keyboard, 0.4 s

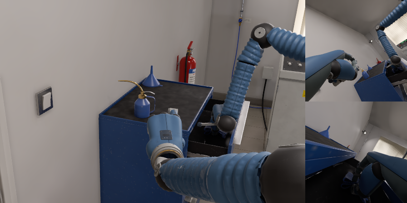R 371 789 1637, 4 83 55, 19 -55 81, 2, tips 26 38 199, 37 70 187, 9 63 172, -21 82 189. L 64 548 1011, -7 64 76, 6 77 -64, 0, tips 56 -124 151, 50 -175 193, 10 -64 104, -18 -60 95. Camera 840, 1 37 93, 100 -4 0

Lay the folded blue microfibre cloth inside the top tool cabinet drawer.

R> r7 w1 x2
